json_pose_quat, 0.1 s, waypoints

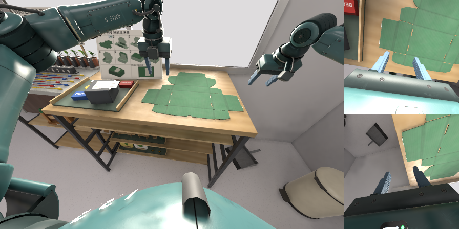R 609 -293 135, 43 -1 -90, 1 100 0, 60. L 580 135 171, 23 0 -97, -1 -100 0, 64. Base. Head 8 43. Camera 111 12 368, 72 10 -68, 14 -99 0
{"right": {"position": [0.609, -0.293, 0.135], "rotation": [0.221, 0.007, 0.975, -0.003], "gripper": 0.060}, "left": {"position": [0.580, 0.135, 0.171], "rotation": [0.001, -0.993, 0.005, -0.117], "gripper": 0.064}, "base": [0.000, 0.000, 0.000], "head": [0.141, 0.750]}

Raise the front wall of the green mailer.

{"right": {"position": [0.624, -0.285, 0.126], "rotation": [0.216, 0.006, 0.976, -0.002], "gripper": 0.050}, "left": {"position": [0.600, 0.142, 0.157], "rotation": [0.001, -0.994, 0.004, -0.107], "gripper": 0.050}, "head": [0.122, 0.736]}
